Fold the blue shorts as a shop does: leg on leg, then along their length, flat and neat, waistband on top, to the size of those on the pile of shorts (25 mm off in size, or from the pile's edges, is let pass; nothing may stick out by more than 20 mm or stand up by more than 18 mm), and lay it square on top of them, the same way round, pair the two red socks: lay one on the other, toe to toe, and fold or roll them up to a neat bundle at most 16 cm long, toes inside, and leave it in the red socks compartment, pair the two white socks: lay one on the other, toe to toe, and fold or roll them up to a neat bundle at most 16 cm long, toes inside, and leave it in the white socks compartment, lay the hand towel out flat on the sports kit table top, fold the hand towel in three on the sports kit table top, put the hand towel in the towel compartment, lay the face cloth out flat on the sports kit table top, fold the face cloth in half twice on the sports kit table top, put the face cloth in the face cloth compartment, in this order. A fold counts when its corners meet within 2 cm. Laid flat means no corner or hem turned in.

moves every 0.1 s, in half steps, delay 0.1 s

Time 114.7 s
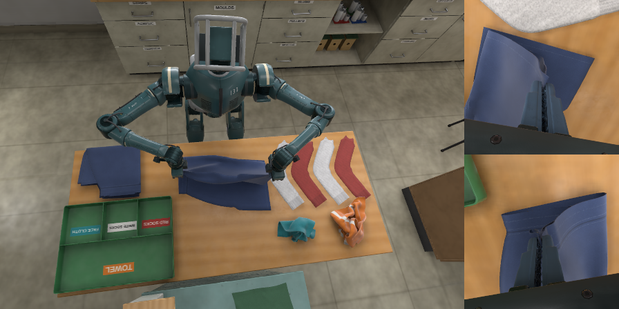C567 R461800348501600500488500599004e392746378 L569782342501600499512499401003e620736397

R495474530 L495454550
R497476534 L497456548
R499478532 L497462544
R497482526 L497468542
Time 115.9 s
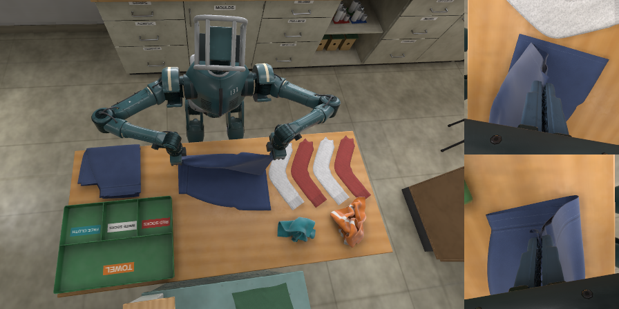C567 R460792359501600501488500599004e388741383 L568767359501600499512499401003e625731405

hold
hold
hold
hold
hold
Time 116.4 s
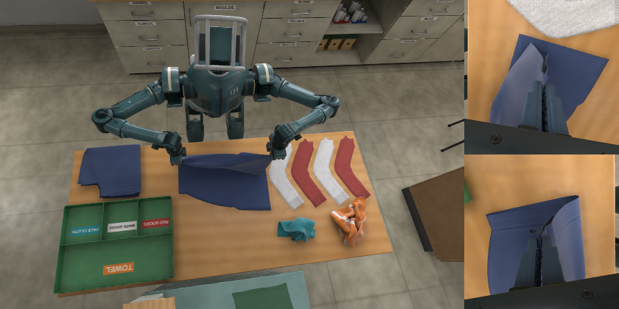C567 R460792359501600500488500599004e388741383 L568767359501600500512499401003e625731405

hold
R498496514 L497496532
R495492526 L494494564
R495490530 L496492574e519492538
R497494524 L497496560e515494532
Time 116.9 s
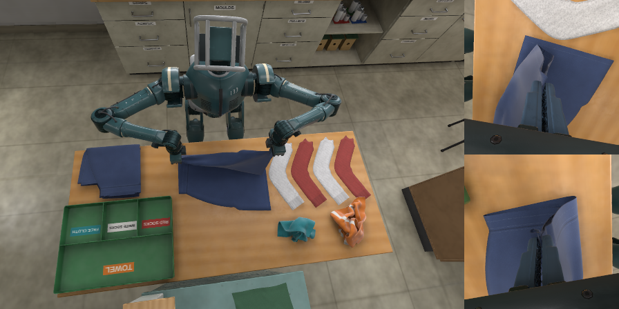C567 R460791362501600500488500599004e387741384 L567767366501600499512499401003e627731408

R500504506 L499512524
R502514488 L500528490
R503524476506500502500 L503544462504500500500
R501530470510500502500 L503552448506500502500
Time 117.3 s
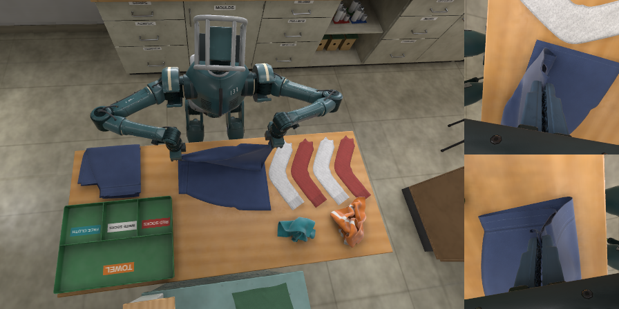C567 R459791364501600500488500599004e387742384 L567768373501600499512499401003e629731412

R501530468512500502500 L501552442506500502500
R501526468514500502500 L501548442506500500500
R503524468514500500500 L503544440506500500500
R503524466516500500500 L506546438506500502500
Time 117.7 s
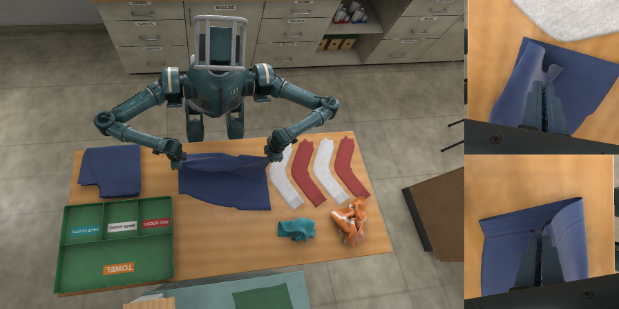C567 R460798357499600509488490599004e390744380 L567780360500600504512504401003e626735405

R505526468516500502500 L504548436506500502500
R505526468516500502500 L504550436506500500500
R503526468516500502500 L506548436506500500500e469514459
R503526468516500502500 L506546438506500500500e467512461
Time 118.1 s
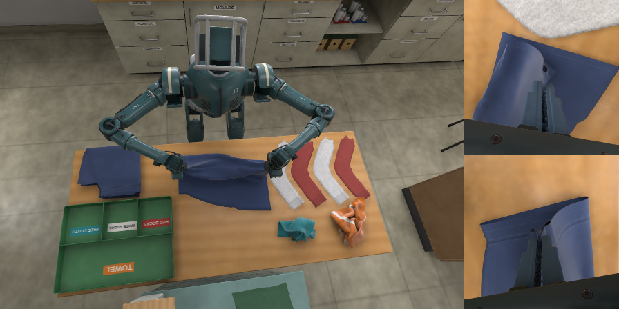C567 R461803350498598521488479597004e395747375 L568790347499600510512510401003e621740397

R505528470516500502500 L507544442506500500500
R505530474516500502500 L507546444506500502500
R505528472516500502500 L505546444504500502500
R505528470516500502500 L503548446504500500500
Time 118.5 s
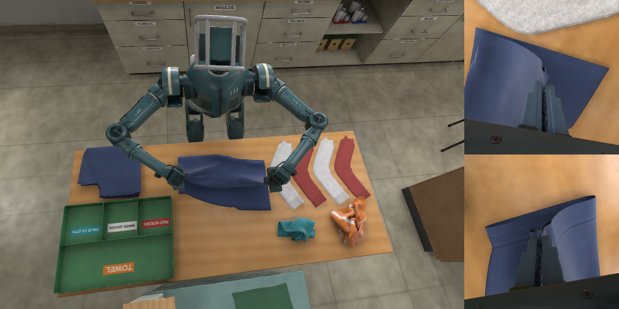C567 R461809344496594533489467594004e402750369 L570800334498599515512515402003e613743389

R505530468518500502500 L503552446504500500500
R505532470518500502500 L503552446504500500500
R505532470518500502500 L503552446504500500500
R505530472518500502500 L501552448504500500500
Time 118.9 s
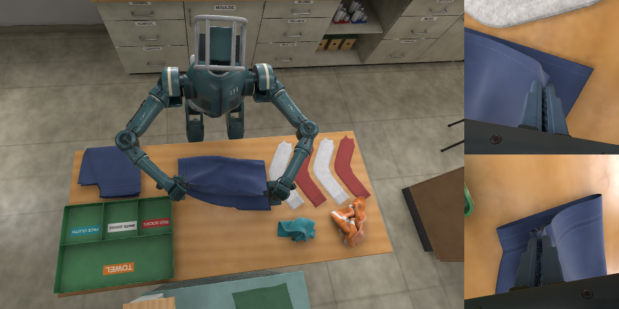C567 R462816337495589545490455588004e411754364 L570811323498598519512519403003e603749381

R505530474518500502500 L501550452
R503530476518500502500 L501546458502500500500
R500526482514500502500 L501536468
R500522486510500500500 L501530476
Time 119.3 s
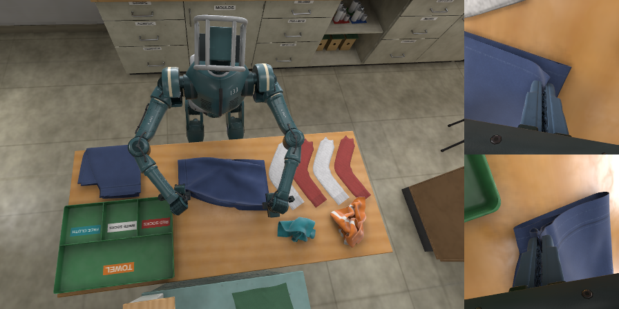C567 R463822332494582557490443581004e423759360 L571821313497598522512522403003e588756374

R500512492506500500500 L502516486
hold
hold
hold
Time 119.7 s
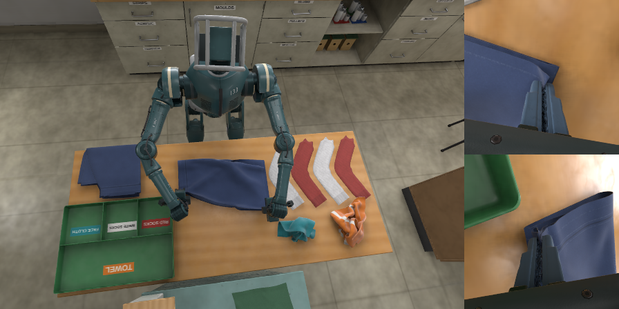C567 R463825330493579561491438578004e429762358 L571825310497597522512522403003e581758372

L500500498
hold
hold
hold
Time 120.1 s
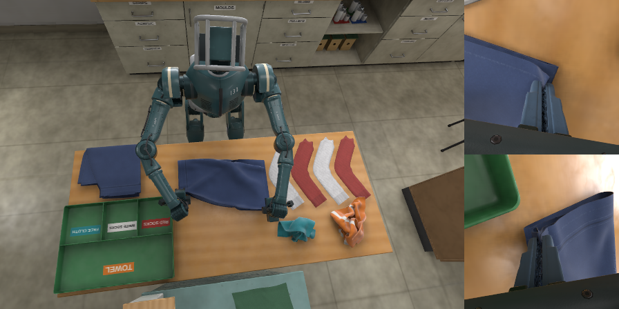C567 R463825330493579561491439578004e429762358 L571825310498598522512522403003e580758372

R498492506496500500500 L500482506498500500500
R498480512492500500500 L502462514496500500500
R498468516486500498500 L503444522494500500500
R498460516484500498500 L503434528494500498500
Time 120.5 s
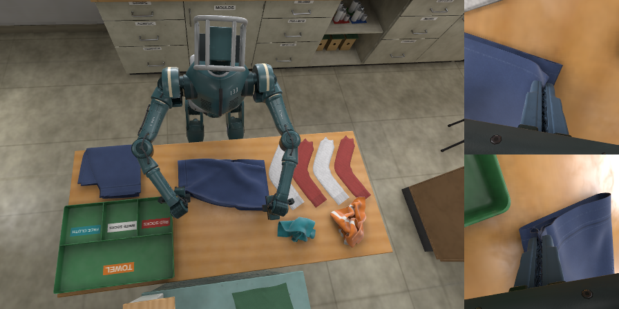C567 R463822331493582557490442581004e425760359 L571820311498598520512520403003e586756373

R496460520484500498500 L501434530494500498500
R495462522484500498500e452468519 L499436532494500500500
R495466522484500498500e458468517 L499436536494500500500
R498466520482500498500e462472517 L499432536494500500500
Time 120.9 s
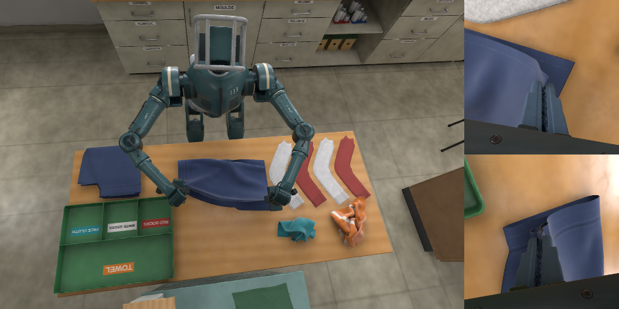C567 R462814336495588546489453588004e414754363 L571806318499599515512515402003e600748379

R497466522484500498500 L497436540494500500500
R497462524486500498500 L495436542494500500500
R497466524486500498500 L495442546494500500500
R497468522486500500500 L499442546494500500500
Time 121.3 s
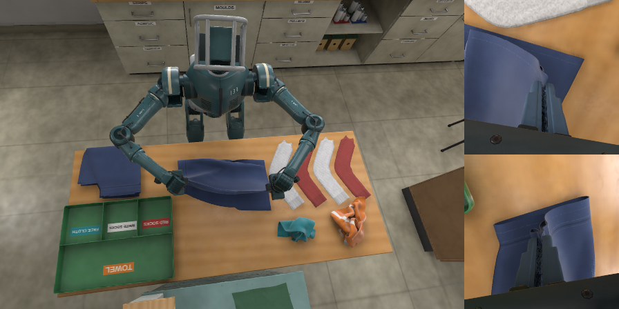C567 R462807341496593536489464593004e406749367 L570793327500600509512509401003e609741385

R497470524486500500500 L499440548494500500500
R497470524486500498500 L499438548494500500500e527468533
R495472526486500498500 L497442550496500498500
R495472526486500498500 L495448552496500498500
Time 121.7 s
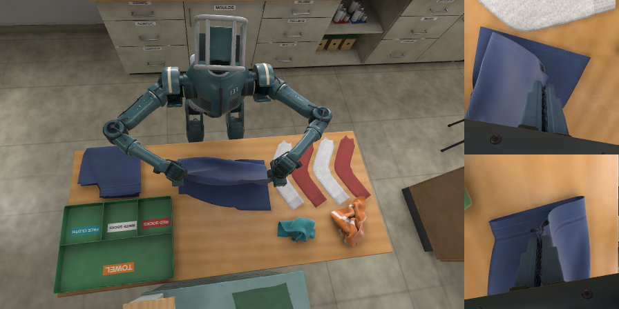C567 R461800345497597526488474596004e399745371 L570780337500600504512504401003e616735393

R495474528486500498500 L495450554494500500500
R497476530486500498500 L497450554494500500500
R497478532486500498500 L495452556496500500500
R497480530488500500500 L495456558498500500500
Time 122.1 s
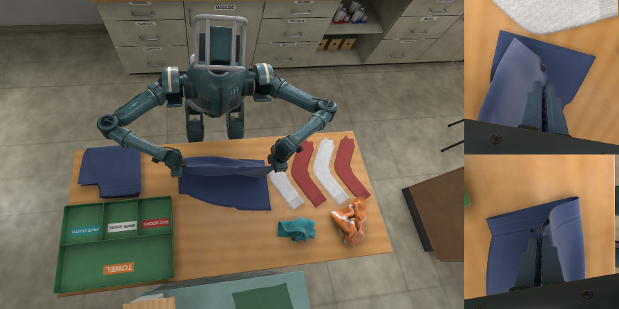C567 R460795352499599515488485598004e394743376 L569769348501600500512499401003e621731400

R495482530488500500500 L494458562
R493482532488500498500 L496460566
R493482532488500498500 L494466568e515484532
R495482532490500500500 L492472570e513484532
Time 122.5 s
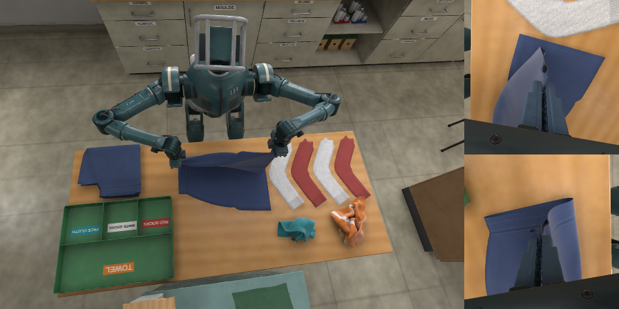C567 R459791358500600506488494599004e389742381 L568761362501600499512498401003e625728406

R497486532492500500500 L494480570
R495490532494500500500 L494486568
R495492532 L494492562
R497494528 L497494554
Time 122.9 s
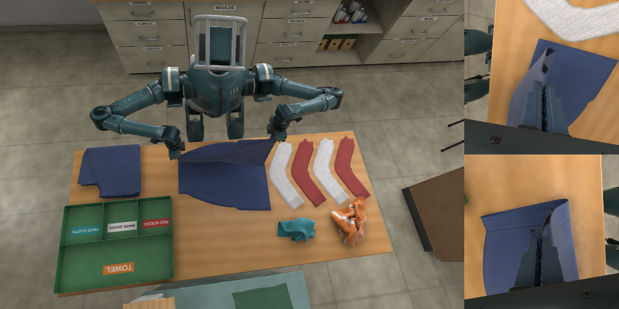C567 R459788365500600500488500599004e386741385 L567757376501600498512498401003e628726413

R501494524 L497498546
R502494518 L497498534
R500498512 L498500520
hold
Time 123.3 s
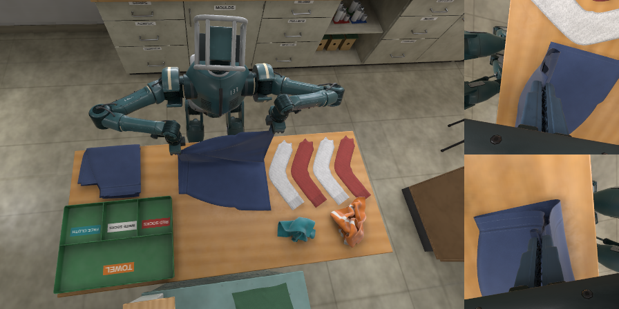C567 R459787370500600500488500599004e385740387 L566756385501600499512499401003e630726417

R500500500 L500500500
hold
hold
hold
